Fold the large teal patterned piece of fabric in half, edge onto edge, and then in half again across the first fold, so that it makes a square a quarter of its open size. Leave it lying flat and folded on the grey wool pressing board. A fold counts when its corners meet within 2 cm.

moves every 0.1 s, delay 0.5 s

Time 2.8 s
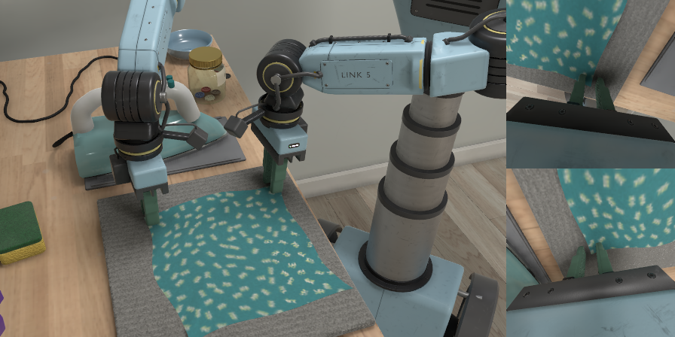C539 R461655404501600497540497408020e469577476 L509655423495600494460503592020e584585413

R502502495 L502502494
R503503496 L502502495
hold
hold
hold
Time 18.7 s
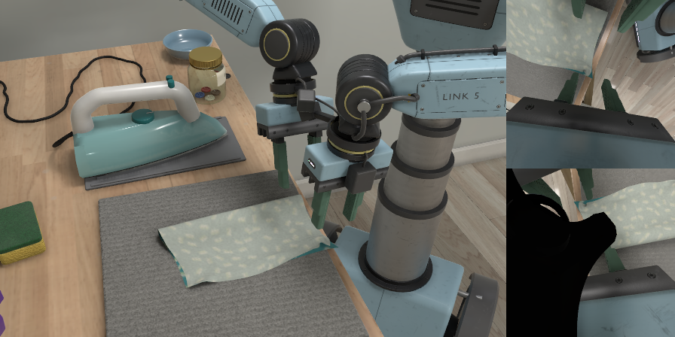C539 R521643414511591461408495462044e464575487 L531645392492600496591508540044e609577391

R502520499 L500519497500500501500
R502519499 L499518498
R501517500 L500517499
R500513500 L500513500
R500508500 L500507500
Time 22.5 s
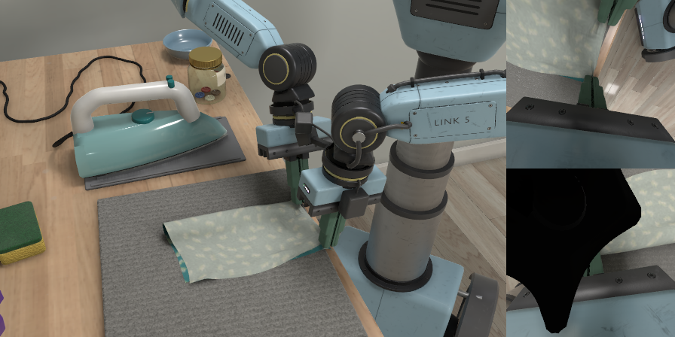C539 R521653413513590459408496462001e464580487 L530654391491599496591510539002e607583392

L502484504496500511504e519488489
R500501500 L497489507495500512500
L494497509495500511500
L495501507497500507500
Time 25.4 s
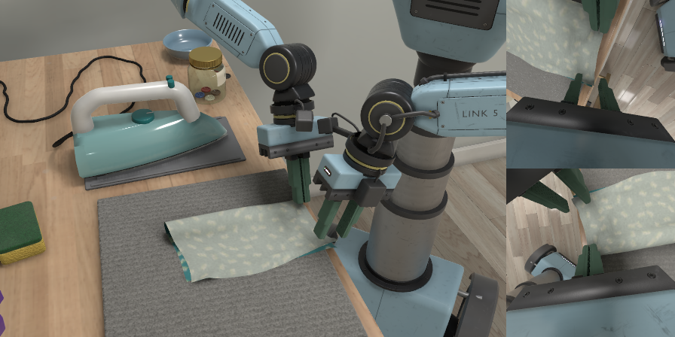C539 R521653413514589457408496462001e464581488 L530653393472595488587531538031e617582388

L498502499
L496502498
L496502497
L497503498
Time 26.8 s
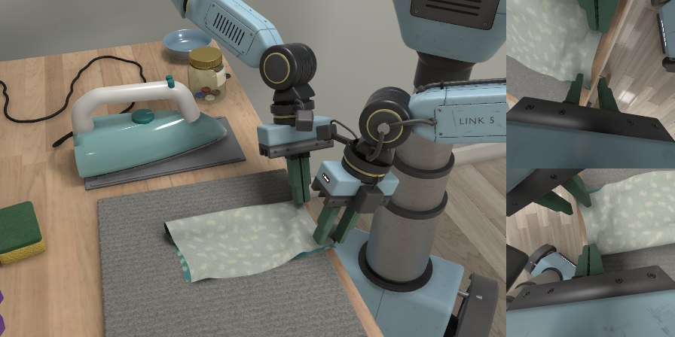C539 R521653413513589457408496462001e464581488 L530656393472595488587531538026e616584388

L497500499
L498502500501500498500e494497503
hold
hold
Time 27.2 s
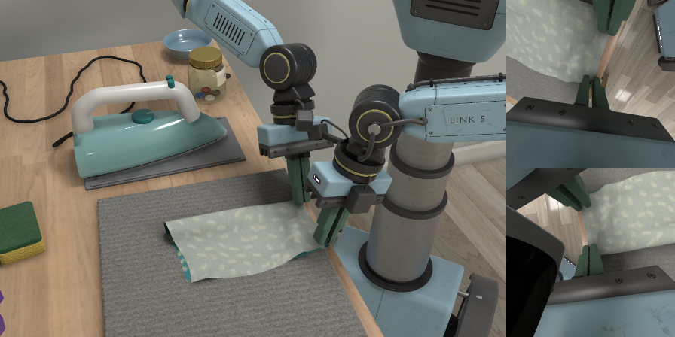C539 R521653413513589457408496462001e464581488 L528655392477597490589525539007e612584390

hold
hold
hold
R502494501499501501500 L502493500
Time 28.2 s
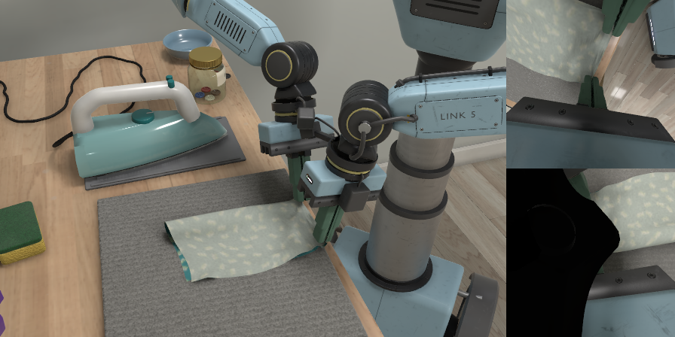C539 R522650413511589456407493464001e464580487 L528652392480598492589521539002e611581390

hold
R505488501 L505488501500501501500
R510476503500501501500 L510476503500501502500
R514468504500502501500e502482492 L514468504499501502500
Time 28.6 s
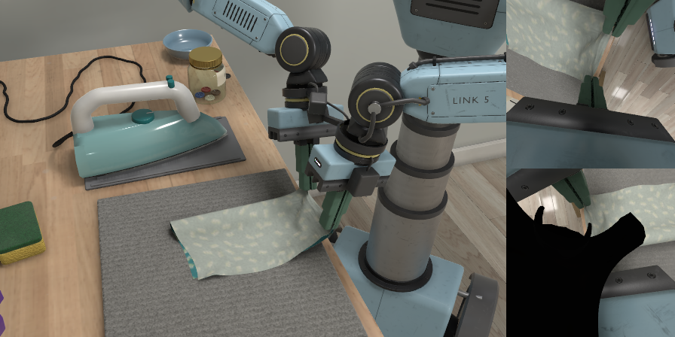C539 R523646414507589454407490465001e465578486 L529647393480597491589523539002e613578389

R515466504500502501500 L515466505499502502500
R513469504500502501500 L513469504499501502500e515480495
R510476503e504486493 L510477503499501502500
R506487502 L505487502
R502495500
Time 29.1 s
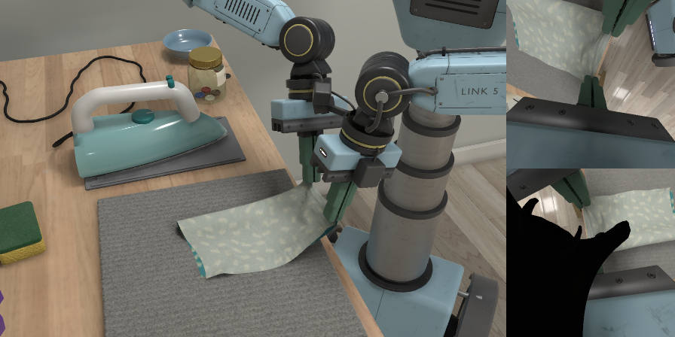C539 R526640415506589454407489466001e465574484 L532640394477597491589524538002e618574387

L500501500
hold
hold
hold
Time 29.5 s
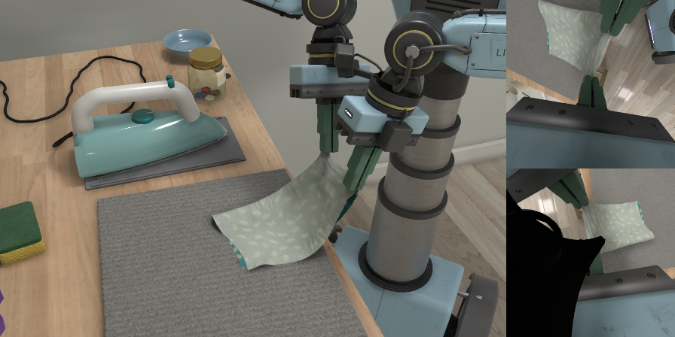C539 R531627416504589454406488468001e466568481 L537628395474596489589528536002e624567385

hold
R488506495499500500500 L491507496501500499500
R476512490499500501500 L481513492
R467518488 L474519490501499498500
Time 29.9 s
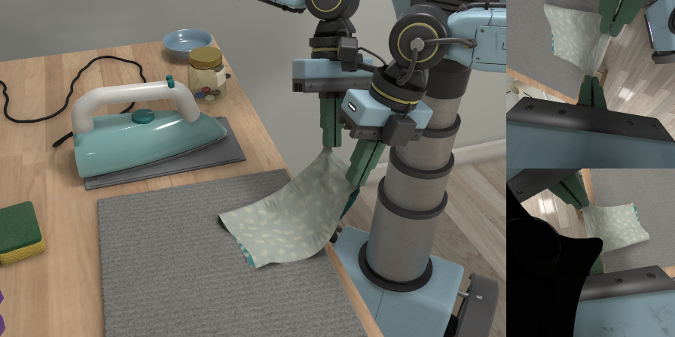C539 R531627416504589454406488468001e466568481 L537628395474596489589528536002e624567385

R465520486499500501500 L472521488501499498500
R465523486 L471524488501499499500
R466526487499501501500e497508509 L470526488501499499500
R466527488499501502500 L469527487501500499500
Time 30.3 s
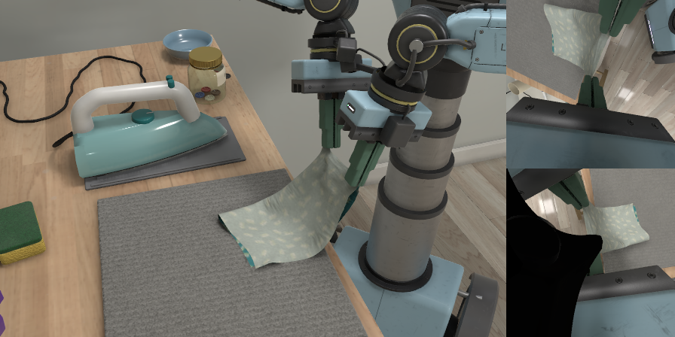C539 R528629415504588454406487468001e465570484 L534630394475596490589527536002e620569386

R467526488 L469526487500500499500
R470522489 L472522489500499499500
R475517491499500501500 L476517491
R486509495 L486509495500500500500
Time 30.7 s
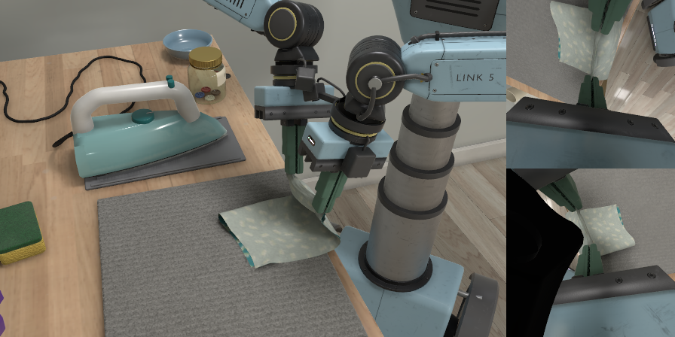C539 R513638408503588453406486468001e463574489 L522640389478597492589523538002e606576392

R496503499
L500500499
hold
hold
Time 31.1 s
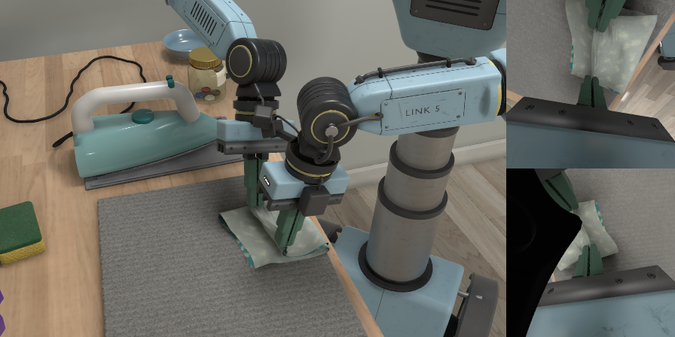C539 R500649403501588452406485469001e463578491 L510650384480598494590521539002e591584405

R496502500 L496502500499500502500
R493504499 L494504499499500503500
R495504499 L496504499499500502500
R498501500500500500519 L497501499499500501518
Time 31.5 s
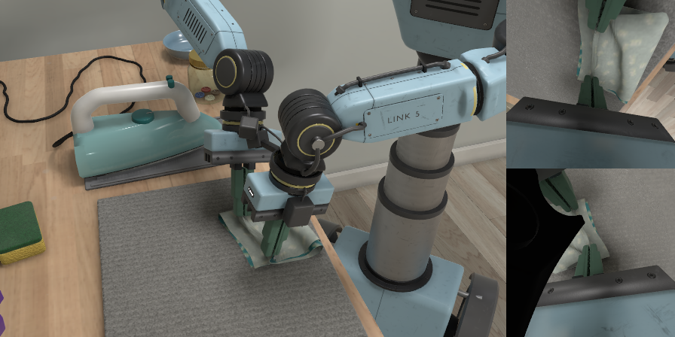C539 R498650402501587451406484469001e463578491 L508652383480598494590521539002e589585407

R497499499 L496499499
R494498498 L494498499
hold
L499499499
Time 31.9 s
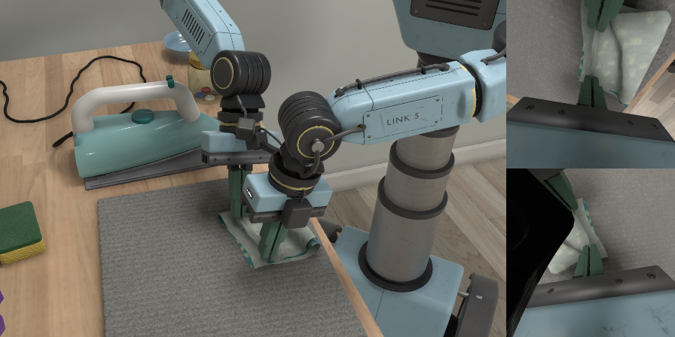C539 R496651402501587451406484469001e463579491 L506653383478597493589523539002e589586407

hold
hold
hold
R500500500
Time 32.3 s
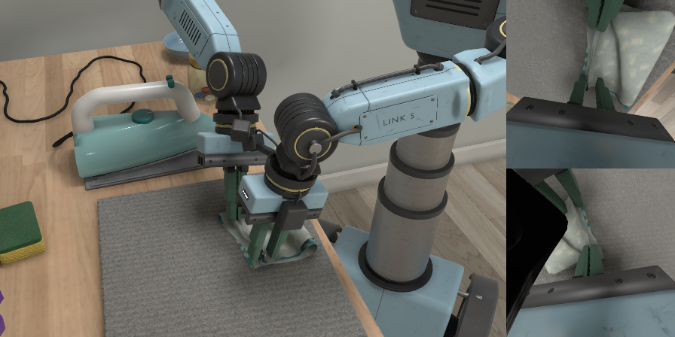C539 R494651401501587451406484469001e462578491 L504653382477597492589524538020e586586410

hold
hold
R501486500500500500503 L501487501500500500504
R504472501500500500530 L504473501500500500530
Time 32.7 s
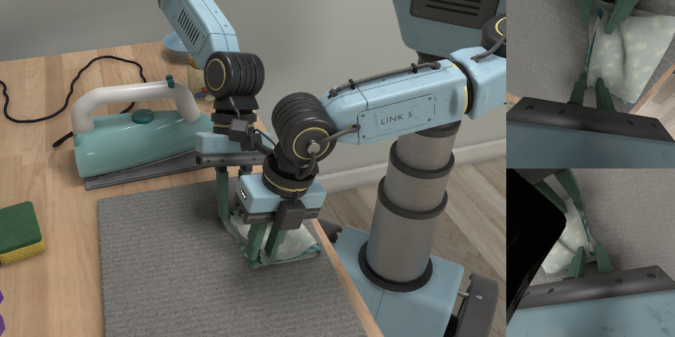C539 R494651401501587451406484469020e462578492 L504653382477597492589524538020e586585410

R511466504e498481503 L513466500
R520466507501500499500 L523466500e530476469
R530465511 L534465499501500500500e540473465
R538464514501499499500 L543465498
R542466516500499498500 L549466497
R542468515500499498500 L548468497
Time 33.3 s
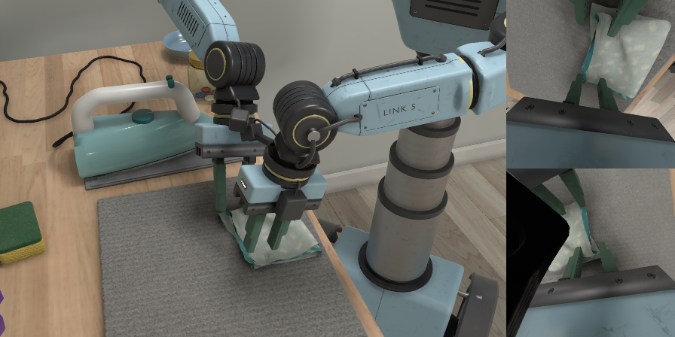C539 R495643402501587451406484469044e462574493 L505645382477597492589524538042e591580404

R536475513 L541475498
R526481509e505484489 L530482499
R514490505e503490493 L516490499
L505497499
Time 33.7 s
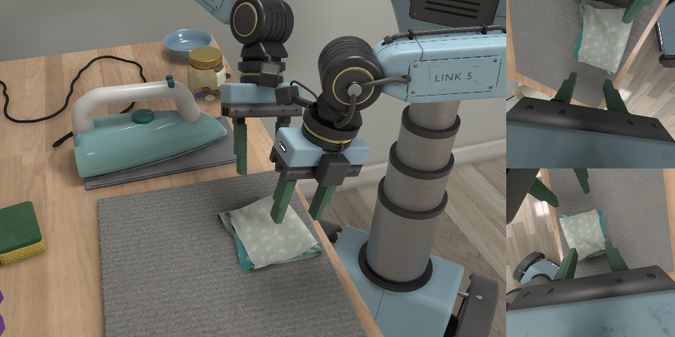C539 R509628407502588452406485468050e462567492 L521629382476597492589525538050e611569390

R500502500501500499500
hold
hold
R494510488504499501460
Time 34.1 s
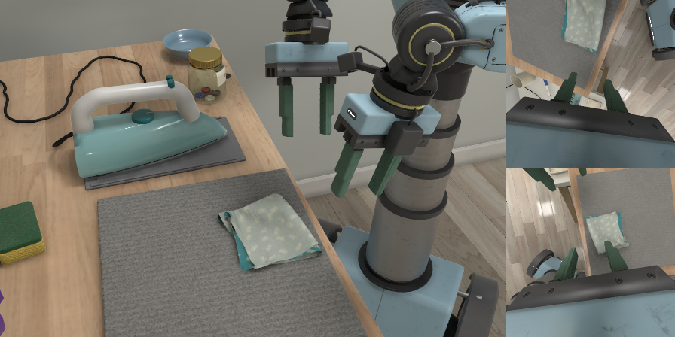C539 R523617413504588452406486468050e464561488 L537619381476597492589525538050e625564385

R487522475509498501460
R483531465513498501460
R480535461514499501471
R479537459514499502500
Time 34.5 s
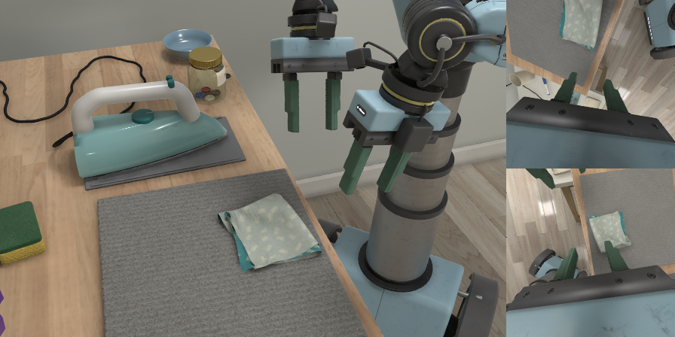C539 R523617413504588453406487468050e464562487 L537619381477597492589524539050e625564385

R478538461514499502500
R479536466513500502500 L500500500
R480533473510500502500
R482528481507500502500
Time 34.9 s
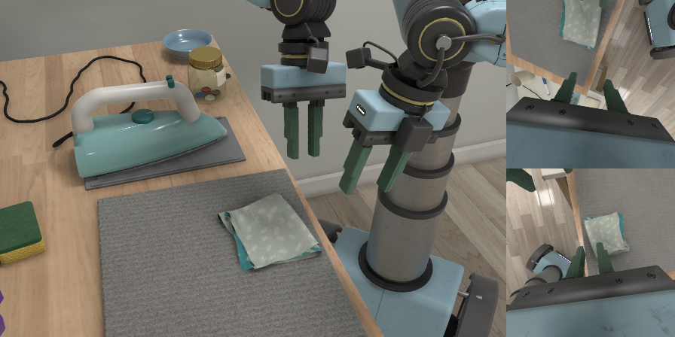C539 R518628401504594466407491464008e470566475 L537619381477597492589524539050e625564385

R484523487505500502500
R486516492
R488510494
R491507496
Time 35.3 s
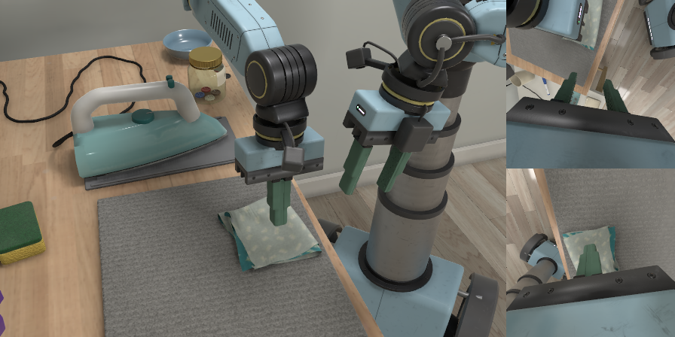C539 R509644385502599487408496461000e482575459 L537619381477597492589524539050e625564385

R495506498
R497504499
hold
hold
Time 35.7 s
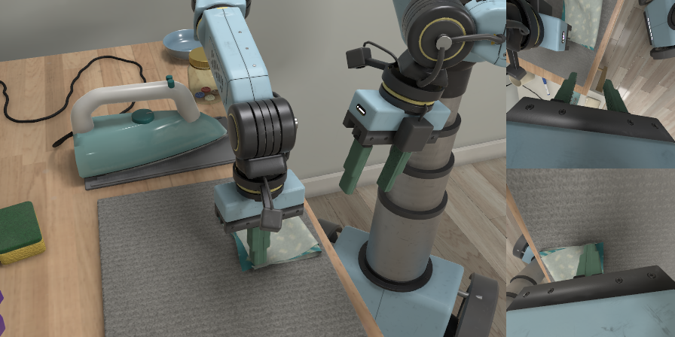C539 R502653380500600493408497461000e488580454 L537619381477597492589524539050e625564385

hold
R501503502
R503503503
R504503503
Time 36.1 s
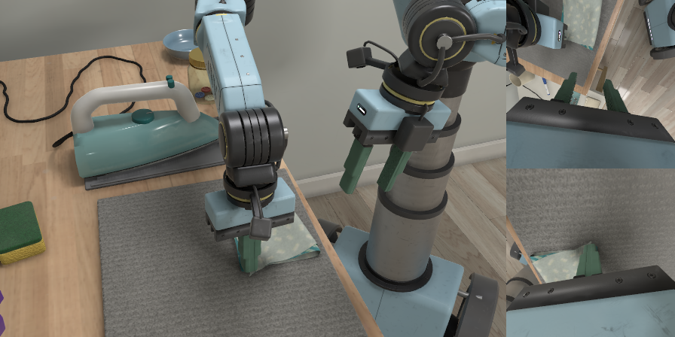C539 R501654378500600493408497461000e489581454 L537619381477597492589524539050e625564385

R505502504
R504498503
R502491501
R501480501
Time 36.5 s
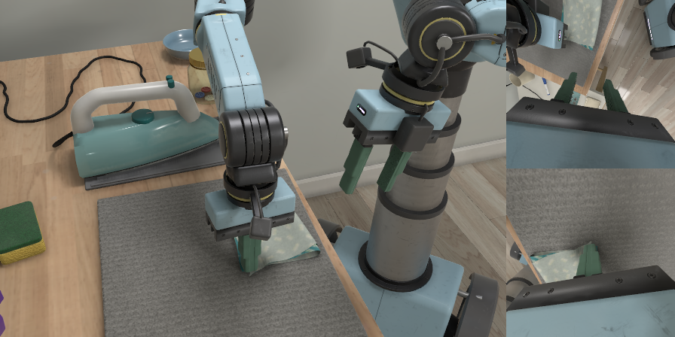C539 R501654379500600492408497461000e488580454 L537619381477597492589524539050e625564385

R503471504500500500540
R508467512498500500540e485476512
R513465520496500500540
R519463531493500500536
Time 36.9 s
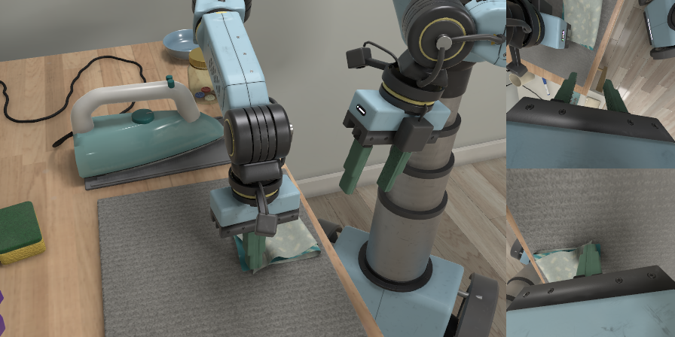C539 R502653380500600493408497461000e487579455 L537619381477597493589524539050e625564385

R524462540491501500500
R527464544489501499500
R527468543489501499500
R523473537491501499500
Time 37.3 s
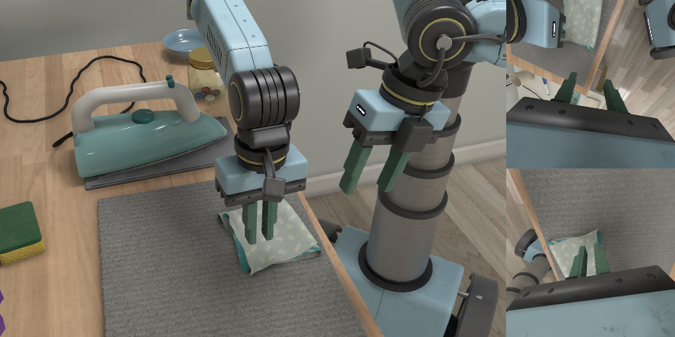C539 R505639385499599489408495461029e481570460 L537619381477597493589524539050e625564385

R517480528494500500500
R510490515497500500500
R503497504
R500500500
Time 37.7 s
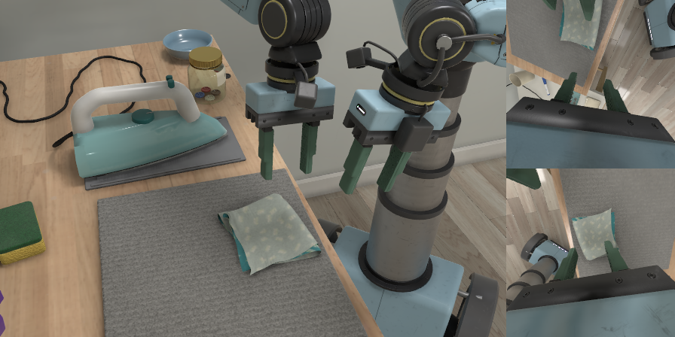C539 R516623403499596473408489464050e470561476 L537619381477597493589524539050e625564385

hold
R499503499501500500460
R492516493504500500460
R484531487508499500460
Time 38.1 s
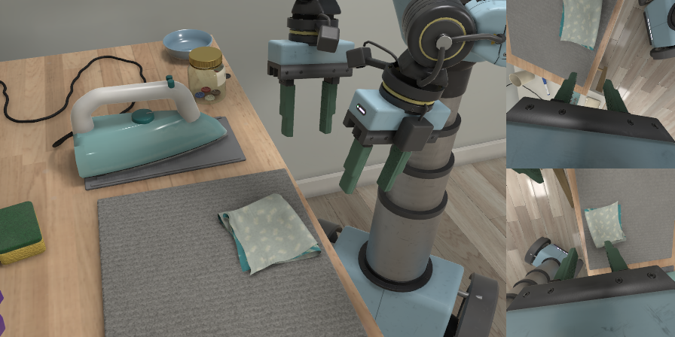C539 R521617411499594467407487465050e468558481 L537619381477597493589524539050e625564385

R478542482511499500469e506516484
R475548480512499500500e509519480
R478547482510499500500e510523480
R483543486507500500500e510521483
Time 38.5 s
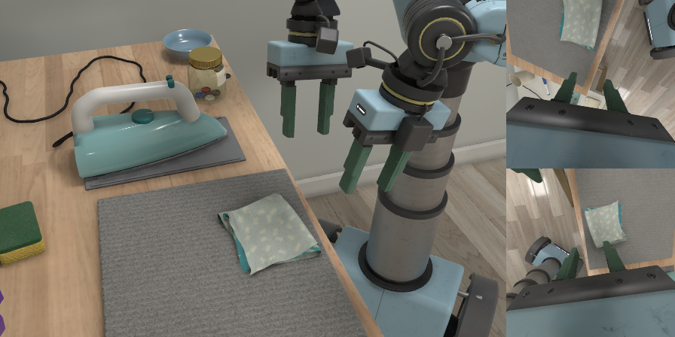C539 R519620410499595470407488464031e468560480 L537619381477597492589524539050e625564385

R490536491503500500500
R495528496
R498519498
R500513500
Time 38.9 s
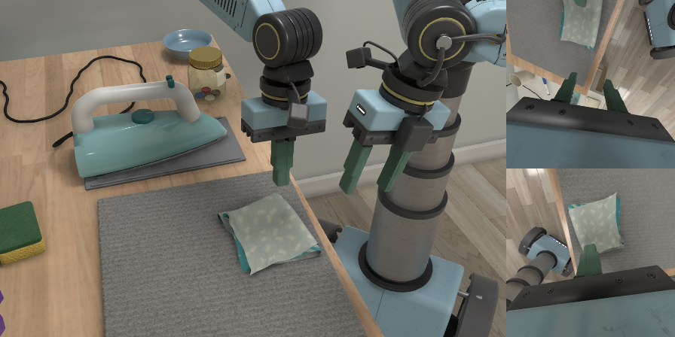C539 R510640402500599486408495461000e472569472 L537619381477597492589524539050e625564385

R503507501500502500500
R506502503500503500500
R508502505500504500500
R508501505500504499500
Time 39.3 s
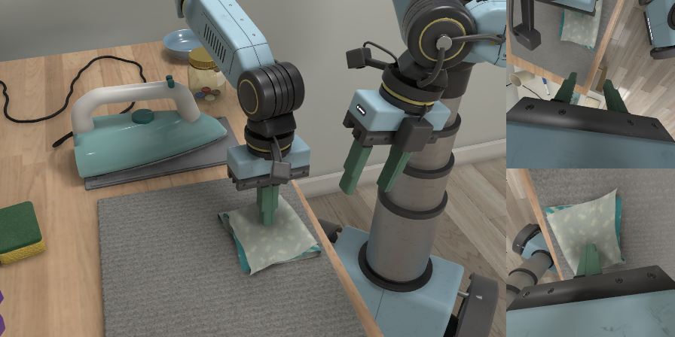C539 R507653399500599489408496461000e474575468 L537619381477597492589524539050e625564385

R505497504
R502490502
R502477502
R503470503
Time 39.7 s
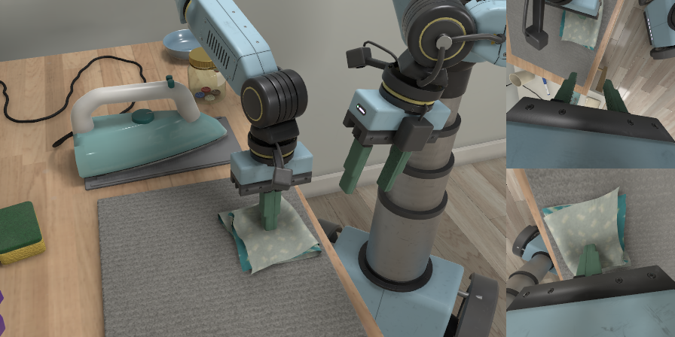C539 R509654400499599489406496465000e474576468 L537619381477597492589524539050e625564385

R502479503
hold
hold
hold
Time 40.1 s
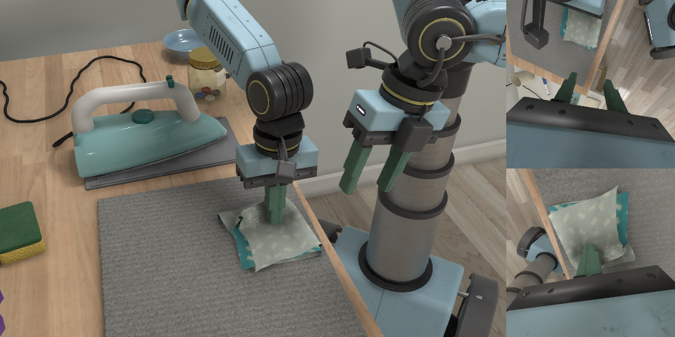C539 R510649401500599489406496467000e474573469 L537619381477597493589524539050e625564385

R493505487501500500500
R486511475
R484515472501500499500
R486516476501500499500
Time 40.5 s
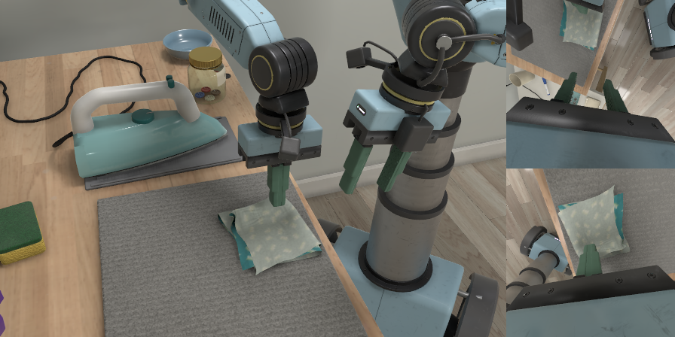C539 R511644402500599489406496467000e473571470 L537619381477597493589524539050e625564385

R491515486
R496512494
R499510498
R499507499
